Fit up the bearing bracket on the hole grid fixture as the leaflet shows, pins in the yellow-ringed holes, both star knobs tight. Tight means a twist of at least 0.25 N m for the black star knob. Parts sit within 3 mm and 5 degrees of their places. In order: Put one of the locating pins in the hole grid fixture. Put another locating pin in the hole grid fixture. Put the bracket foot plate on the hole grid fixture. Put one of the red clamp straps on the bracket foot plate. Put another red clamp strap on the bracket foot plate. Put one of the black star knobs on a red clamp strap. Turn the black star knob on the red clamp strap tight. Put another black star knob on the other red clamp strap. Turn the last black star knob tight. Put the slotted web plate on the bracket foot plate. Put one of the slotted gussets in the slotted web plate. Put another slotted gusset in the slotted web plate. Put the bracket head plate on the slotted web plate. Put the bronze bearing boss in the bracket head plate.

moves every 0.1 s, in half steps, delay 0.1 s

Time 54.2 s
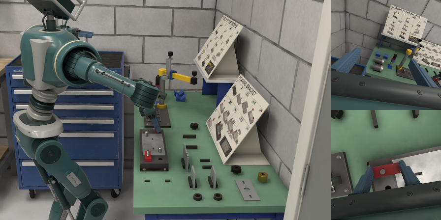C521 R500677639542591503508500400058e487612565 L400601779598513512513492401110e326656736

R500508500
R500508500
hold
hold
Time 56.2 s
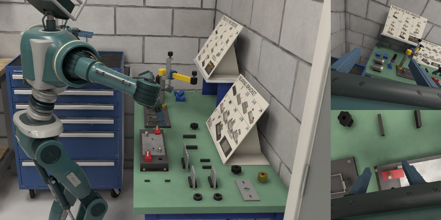C521 R505669642538593503510499400070e490609568 L400601779598513512513492401110e326656736

R591498567495488526500
R590504565497488527500e527502591
R587512562498488526500e521500597
R581522557499490521500
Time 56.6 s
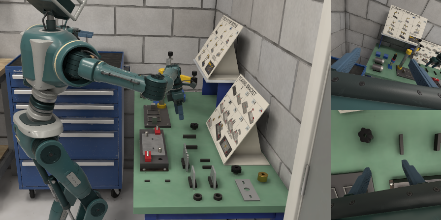C521 R526667658517599501520498402070e496610585 L400601779598513512513492401110e326656736

R569538549498490517500
R556548539498492514500
R533552523499494510500
R513546510500496506500
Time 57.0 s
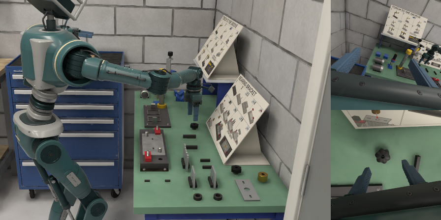C521 R541674669502600501527500404070e497612607 L400601779598513512513492401110e326656736

R504530501
hold
hold
hold
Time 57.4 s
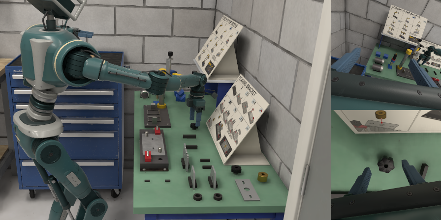C521 R543680670499600501529501404070e496614612 L400601779598513512513492401110e326656736

R499512499499502499490
R499522499
R499528499
R500524500
